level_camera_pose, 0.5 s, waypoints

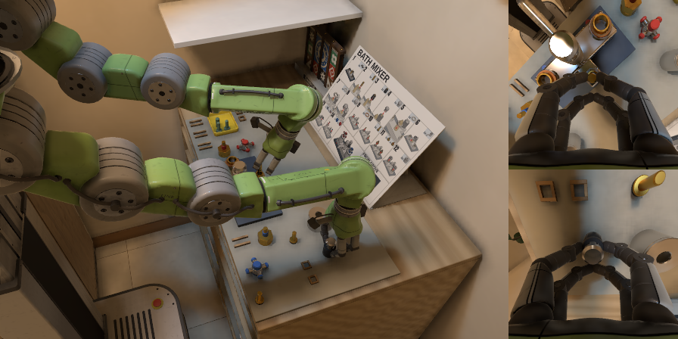R 207 858 563, 0 100 0, -32 0 95, 24, tips 18 -20 146, 18 20 146, -18 5 142, -18 -6 142. L 31 785 774, -31 94 15, 43 0 90, 8, tips 19 10 146, 18 -14 146, -18 -4 146, -18 6 146. Base. Camera 896, 0 72 69, 100 0 0
R552715391500600500468500595024t500500500i500500500m500500500r500500500 L508696444469594515543500590008t500500500i500500500m500500500r500500500 B500500500

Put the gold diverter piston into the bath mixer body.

R552715391500600500468500595009t500517493i500475490m500491495r500509495 L508699444469594515543500590000t500488494i500519492m500519489r500482490
